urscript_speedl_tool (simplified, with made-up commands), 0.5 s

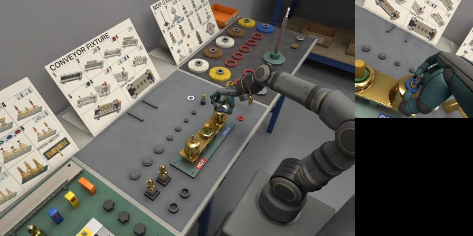R 147 675 689, -22 96 -20, -69 0 72, 19, tips 14 17 91, 14 61 92, 5 36 62. Base. Camera 779, 0 72 69, 100 1 0

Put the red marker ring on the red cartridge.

speedl(in_tool([-0.050, -0.017, -0.062, -0.01, -0.17, 0.13]), a=5)
rq_move(185)
set_thumb([0.000, -0.004, 0.000])
set_index([0.000, 0.004, 0.000])
set_middle([0.000, 0.000, 0.000])
set_base([0.000, 0.000, 0.000])
